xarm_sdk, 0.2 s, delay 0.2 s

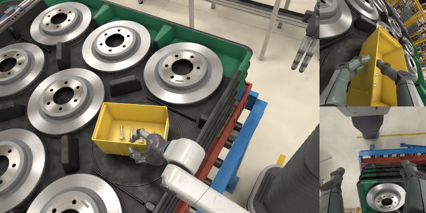R 338 41 1674, 0 0 -100, 0 100 0, 126, tips 0 -75 146, 12 74 147, -12 74 147. L 680 547 1555, 84 5 -54, 42 -69 59, 17, tips 0 15 145, 12 -13 146, -12 -25 146. Camera 341 739 2317, 38 -39 -84, -83 -54 -12
right.set_servo_cartesian([338.4, 41.0, 1673.5, -179.9, -0.1, 180.0])
right.set_gripper_position(850)
right.move_thumb(0.0, -74.9, 145.6)
right.move_index(11.5, 73.6, 146.7)
right.move_middle(-11.5, 73.6, 146.7)
left.set_servo_cartesian([680.4, 547.0, 1555.3, 132.7, -36.8, 64.3])
left.set_gripper_position(118)
left.move_thumb(0.0, 15.3, 145.0)
left.move_index(11.5, -13.1, 145.8)
left.move_middle(-11.5, -25.4, 146.5)

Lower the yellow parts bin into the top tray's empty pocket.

right.set_servo_cartesian([337.5, 40.8, 1673.9, -179.9, -0.2, 180.0])
left.set_servo_cartesian([633.4, 523.1, 1619.2, 132.9, -36.7, 64.2])
left.set_gripper_position(357)
left.move_thumb(0.0, 32.9, 145.1)
left.move_index(11.5, -32.3, 146.4)
left.move_middle(-11.5, -38.7, 146.8)
